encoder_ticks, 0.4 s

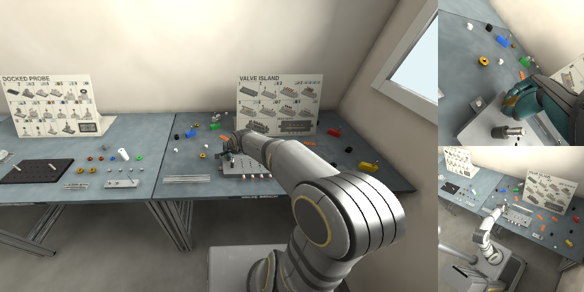R joints 21 2 34 118 -7 23 7, 480 106 40, -1 0 -100, 98 19 -1, 10, tips 12 28 103, 18 49 105, 3 52 103. Torso joints 425. Base. Camera 21 157 552, 72 -2 -69, -3 -100 0
2285,2076,2436,3396,1974,2312,2131,10,12,28,103,18,49,105,3,52,103,425,0,0,2048

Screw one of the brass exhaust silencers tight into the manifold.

2120,2143,2409,3325,1507,2580,2982,0,16,54,92,17,30,96,4,45,101,425,0,0,2048
